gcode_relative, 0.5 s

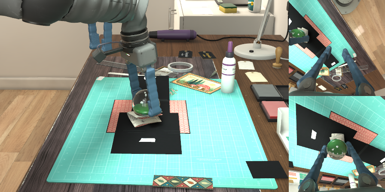R 593 91 55, 15 6 -99, -38 92 0, 66. L 493 266 160, 0 0 -100, -51 86 0, 40. Camera 463 -864 475, 12 92 -38, 99 -13 -1

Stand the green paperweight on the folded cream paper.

T1 G91 G1 X-3.2 Y7.4 Z-15.6 A0.0 B0.0 C0.0 S56.0
